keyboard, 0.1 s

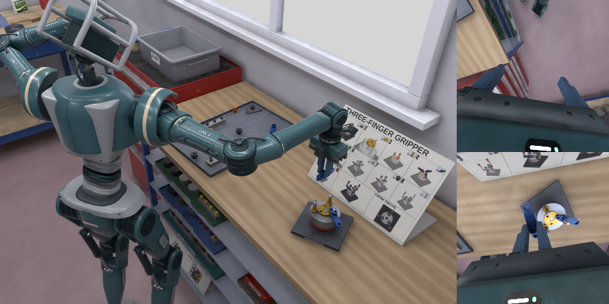R 294 837 1017, -1 100 0, 63 1 -77, 17. L -552 736 1522, 0 100 0, -100 0 -7, 110. Base. Camera 1023, -1 60 80, 100 1 0

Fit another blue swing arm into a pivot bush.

R> d7 f7 s8 x17
